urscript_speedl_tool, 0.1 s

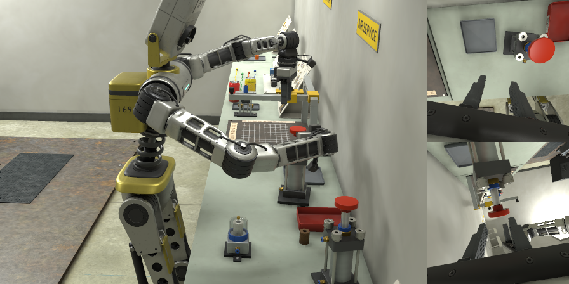R 303 597 1693, -12 23 97, -99 0 -12, 38. L 259 527 1894, 1 100 0, -37 0 -93, 42. Base. Camera 865, 0 34 94, 100 0 0

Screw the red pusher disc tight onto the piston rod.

speedl(in_tool([-0.057, 0.003, -0.086, 0.00, 0.22, 0.02]), a=5) # right
rq_move(166) # right
speedl(in_tool([-0.049, -0.078, -0.020, -0.01, 0.00, -0.25]), a=5) # left
rq_move(157) # left
set_base([0.000, 0.000, 0.00])
